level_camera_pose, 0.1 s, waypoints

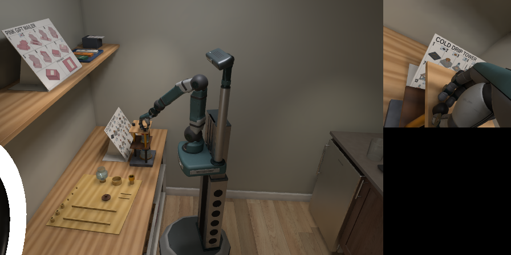R -285 939 1741, -3 100 0, -84 -2 55, 22, tips 15 28 124, 24 65 125, 6 65 125. Base. Camera 1252, 2 47 88, 100 -4 0
R429735685497600500416498555022t500500500i500500500m500500500 B500500500

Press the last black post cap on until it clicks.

R429731685499600500415500553012t500505500i500495500m500495500
